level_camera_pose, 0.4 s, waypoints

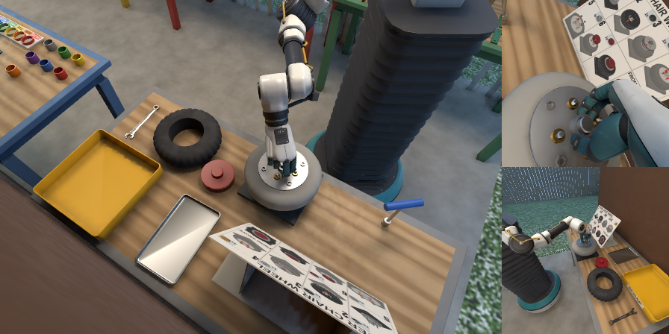R 86 758 458, 0 100 0, 21 0 -98, 26, tips 16 26 124, 24 67 125, 6 68 125, -10 40 60, -21 40 55. Base. Camera 887, -1 86 51, 100 1 0
R522689365500600500521500402026t500500500i500500500m500500500r500500500l500500500 B500500500

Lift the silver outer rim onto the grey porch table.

R521686365500600500521500402012t500522494i499488497m500488496r500501497l500501497
